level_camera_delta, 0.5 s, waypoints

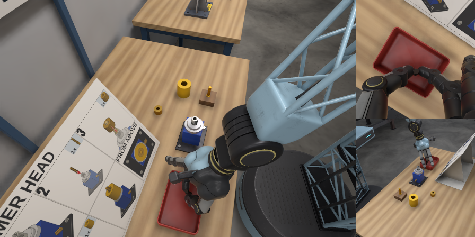R 40 549 144, -31 95 -8, -25 0 97, 6, tips 0 -15 175, 30 102 174, 0 14 178, -30 94 177. Camera 618, 2 82 57, 100 -2 0

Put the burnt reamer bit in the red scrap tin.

R500508501500500500494t500512495i500506496m500478490r500500500
